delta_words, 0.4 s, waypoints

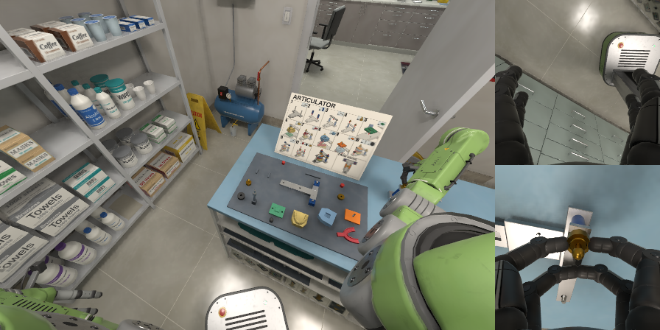R 649 619 388, 6 100 -2, 19 1 98, 18, tips 19 -16 130, 18 19 130, -18 5 130, -18 -5 130. L -486 611 11, 0 100 0, 98 0 17, 126, tips 18 74 147, 18 -74 147, -18 -74 147, -18 74 147. Base. Head -10 50. Camera 698, 0 77 64, 100 0 0

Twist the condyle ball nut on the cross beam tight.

R left 3 up 1 near 5 cw 18 close 15t499516489i500476485m500477481r500523482 L right 0 B500500500
